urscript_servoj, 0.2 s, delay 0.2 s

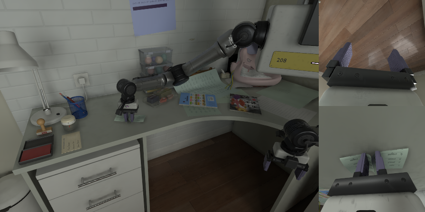R joints -1 50 23 75 46 -95 134, 346 -695 763, 0 0 -100, 34 -94 0, 20. L joints 42 16 -76 103 44 -97 78, 380 -7 731, 0 0 -100, 0 100 0, 94. Torso joints 301. Camera 978 -250 1263, -80 -35 -49, -40 92 0
servoj([-0.0248, 0.8758, 0.3935, 1.3008, 0.8059, -1.6600, 2.3340]) # right
rq_move(201) # right
servoj([0.7246, 0.2767, -1.3284, 1.7906, 0.7725, -1.6896, 1.3600]) # left
rq_move(0) # left
set_torso([0.301])

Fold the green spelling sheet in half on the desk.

servoj([-0.0284, 0.8702, 0.3946, 1.2998, 0.8045, -1.6520, 2.3326]) # right
rq_move(211) # right
servoj([0.7245, 0.2783, -1.3283, 1.7928, 0.7729, -1.6906, 1.3604]) # left
